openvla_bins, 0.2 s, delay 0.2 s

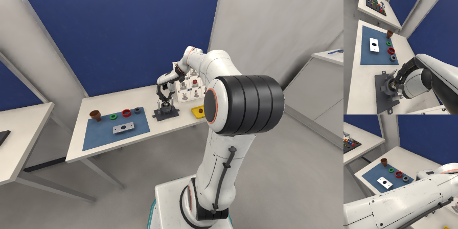R -36 -103 737, 0 70 72, -94 -24 23, 9, tips 21 52 176, 34 83 178, 9 81 177, -14 61 79, -31 59 72. Camera 592, 0 -70 -72

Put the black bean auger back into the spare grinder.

128 129 129 128 128 128 0 127 127 128 128 128 128 128 129 129 128 128 128 128 128 128
